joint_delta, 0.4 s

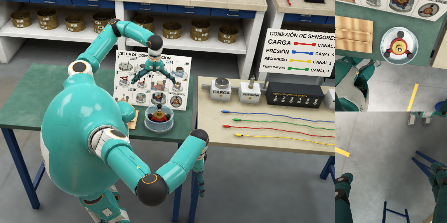R joints 64 110 -54 130 107 -81 -52, 296 -383 163, 0 0 -100, 0 100 0, 126, tips 0 -75 146, 12 74 147, -12 74 147. L joints 102 65 -64 117 -68 98 53, 356 153 252, 0 1 -100, 91 -41 -1, 126, tips 0 102 126, 12 -103 129, -12 -102 129. Torso joints 487. Base. Camera -189 -1078 1260, 34 67 -66, 91 -42 4

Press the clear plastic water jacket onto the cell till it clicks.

done
